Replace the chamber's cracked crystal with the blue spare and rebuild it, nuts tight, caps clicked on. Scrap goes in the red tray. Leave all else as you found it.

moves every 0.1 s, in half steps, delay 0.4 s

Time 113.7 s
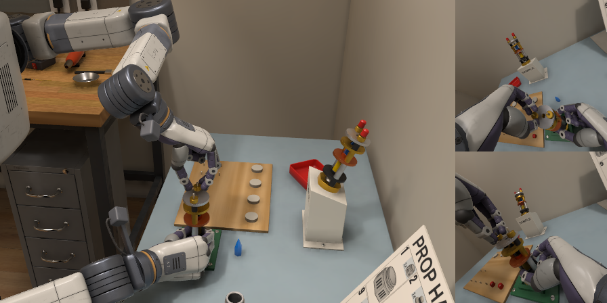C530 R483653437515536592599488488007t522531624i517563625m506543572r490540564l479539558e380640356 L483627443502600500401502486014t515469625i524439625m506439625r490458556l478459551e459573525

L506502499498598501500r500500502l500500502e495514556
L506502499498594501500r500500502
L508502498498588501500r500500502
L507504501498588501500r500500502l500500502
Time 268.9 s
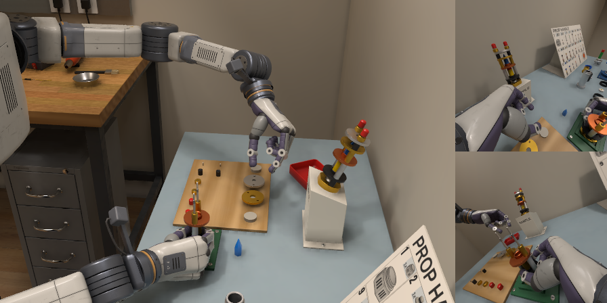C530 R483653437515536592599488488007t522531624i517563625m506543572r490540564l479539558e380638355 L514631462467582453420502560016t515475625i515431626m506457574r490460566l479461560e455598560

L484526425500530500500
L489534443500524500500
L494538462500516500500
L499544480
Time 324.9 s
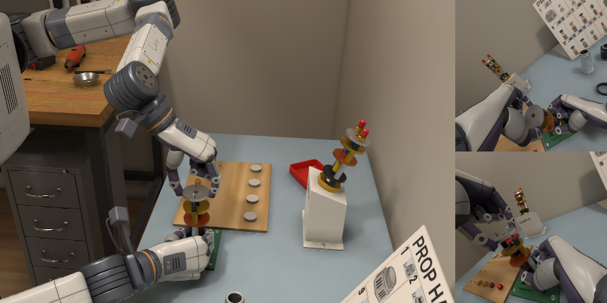C530 R483653437515536592599488488007t522531624i517563625m506543572r490540564l479539558e381638354 L483630439503600500401503512029t516483624i515424626m506455563r490457556l478458551e458567524

hold
hold
Lt500492499i500508499
Lt500500501i500501500
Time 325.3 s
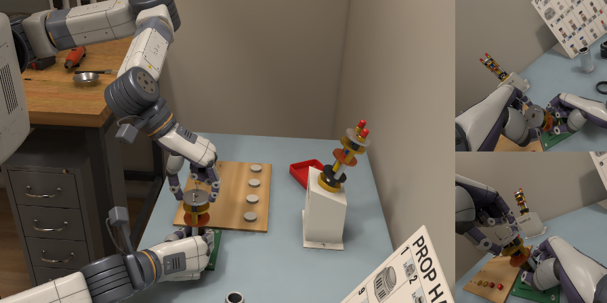C530 R483653437515536592599488488007t522531624i517563625m506543572r490540564l479539558e381638354 L483632439503600500401503513029t516484624i515424626m506455563r490457556l478458551e458568524

Lt500502500i500498500
Lt500504500i500496500
Lt500508500i500491500m500501503r500501502l500501501
L504504498m500500506r501504503l501502505
Lt499504500m500500506r500501505l500501504
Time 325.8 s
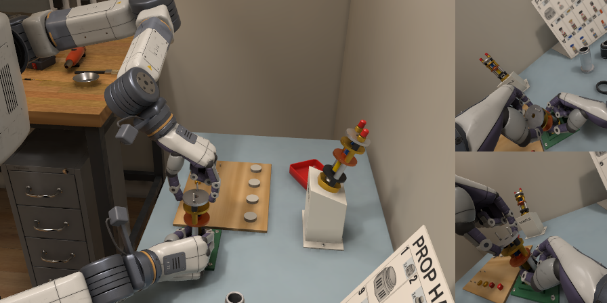C530 R483653437515536592599488488007t522531624i517563625m506543572r490540564l479539558e381638354 L483632439503600500401503512031t516485624i515423626m506455563r490457556l478458551e458568524

Li500499500m500500506r500501504l501502504
L504498500m500500505r500500507l501501505e498492496
L504492498m500501505e497488499
L504482498e496484502
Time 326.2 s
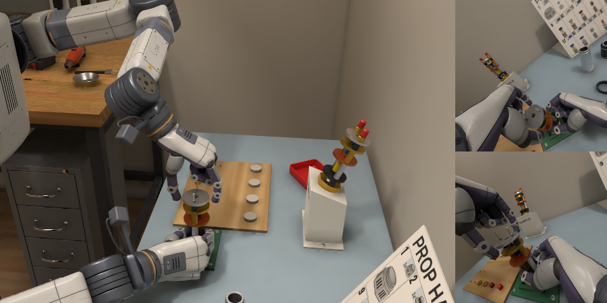C530 R483653437515536592599488488007t522531624i517563625m506543572r490540564l479539558e381638354 L483632439503600500401503512042t516492625i515415626m506456567r490459558l478460553e458569524

L504474498
L505464502
L505462504
L505460509
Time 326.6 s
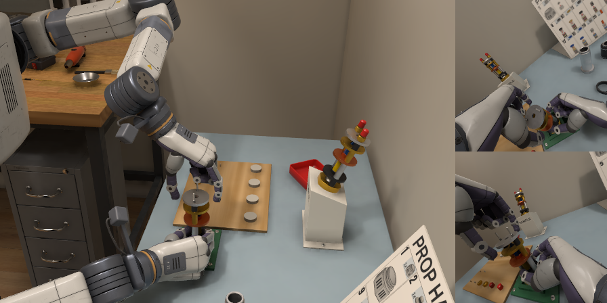C530 R483653437515536592599488488007t522531624i517563625m506543572r490540564l479539558e380638354 L483631439502600500401502512042t515492624i515415626m506456573r490460565l479461559e457567524

L504462512
L504468512
L504478512
L505488509
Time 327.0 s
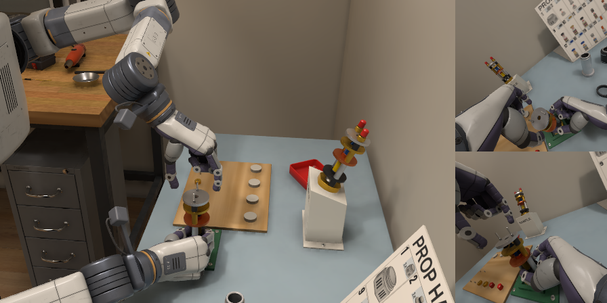C530 R483653437515536592599488488007t522531624i517563625m506543572r490540564l479539558e380638355 L483624439503600500401503512041t515492624i515415626m506457574r490460566l479461559e457564525

L505496504
hold
hold
hold
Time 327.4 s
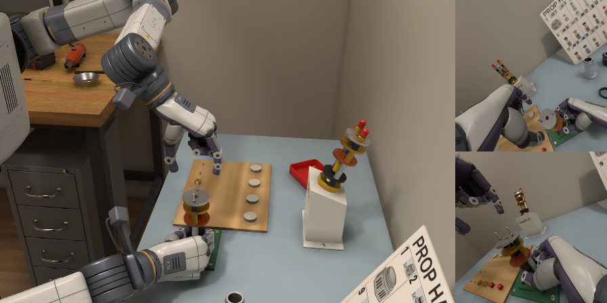C530 R483653437515536592599488488007t522531624i517563625m506543572r490540564l479539558e380638355 L483617442503600500401503512041t515492624i515415626m506457574r490460566l479461559e456560529

Li500499500m500500501
Lt500504501i502494501m500499512
Lt500512500i505486500m499488532
Lt500517499i506483499m499458547
Lt500516498i507486498m500445539
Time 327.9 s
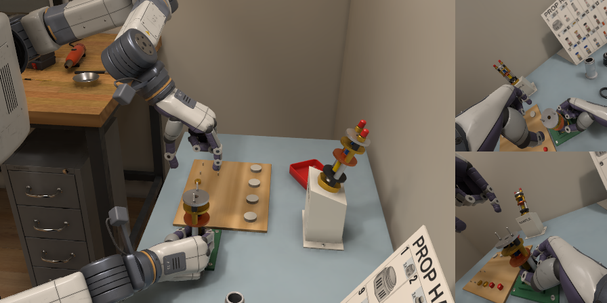C530 R483653437515536592599488488007t522531624i517563625m506543572r490540564l479539558e380638355 L483616442503600500401503512041t515492624i515415626m506457574r490460566l479461559e456560529

Lm501450518
Lm501471502
Lm501488499
hold
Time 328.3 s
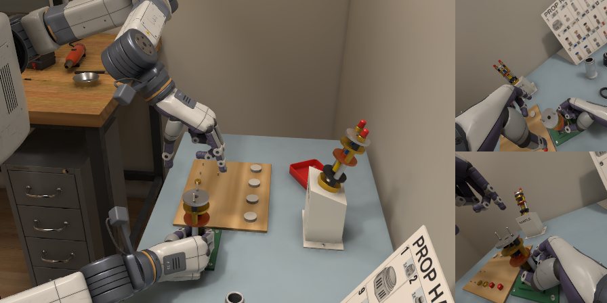C530 R483653437515536592599488488007t522531624i517563625m506543572r490540564l479539558e380638354 L483616442503600500401503512083t515508624i521397625m505423623r490460566l479461559e456560529

L504504503t500488501i500512500m500513500
L504504507m500513500
L504508521t500485501i500512500m500512500e499496521
L502510535t500487500i500511500m500512500e499496534
